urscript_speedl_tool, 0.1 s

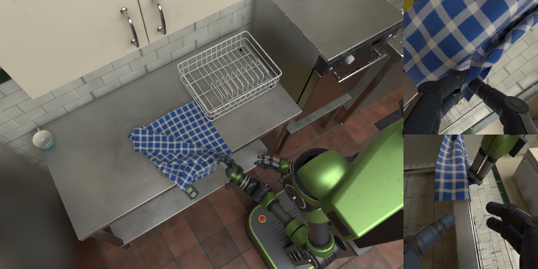R 233 1473 513, -97 -12 19, 12 -99 -2, 40, tips 0 -29 145, 12 28 146, -12 28 146. L 54 1424 518, -52 31 80, -69 -71 -17, 0, tips 0 4 145, 12 -2 147, -12 -4 147. Camera 2360, -2 91 41, 100 3 0

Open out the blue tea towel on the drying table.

speedl(in_tool([0.000, 0.000, 0.000, 0.00, 0.00, 0.00]), a=5) # right
rq_move(172) # right
set_thumb([0.000, 0.000, 0.000]) # right
set_index([0.000, 0.000, 0.000]) # right
set_middle([0.000, 0.000, 0.000]) # right
speedl(in_tool([0.000, 0.000, 0.000, 0.00, 0.00, 0.00]), a=5) # left
rq_move(255) # left
set_thumb([0.000, 0.000, 0.000]) # left
set_index([0.000, 0.000, 0.000]) # left
set_middle([0.000, 0.000, 0.000]) # left
